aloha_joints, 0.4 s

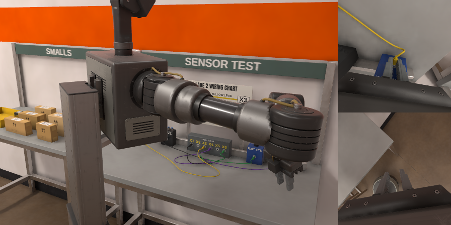R joints 85 77 -90 131 -73 -17 142, 425 -420 263, 34 7 -94, 1 -100 -7, 28. L joints 64 79 -113 79 -27 -8 127, 384 696 54, 26 18 -95, -57 82 0, 11. Torso joints 919. Base. Camera -299 -1028 760, 43 85 -29, 89 -45 1
[1.111, 1.370, -1.970, 1.384, -0.464, -0.146, 2.224, 0.10, 1.490, 1.336, -1.562, 2.283, -1.267, -0.295, 2.472, 0.26, 0.919, 0.000, 0.000, 0.000]

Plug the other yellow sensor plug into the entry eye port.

[1.104, 1.368, -1.968, 1.383, -0.441, -0.163, 2.227, 0.00, 1.491, 1.330, -1.562, 2.280, -1.271, -0.295, 2.476, 0.26, 0.919, 0.000, 0.000, 0.000]
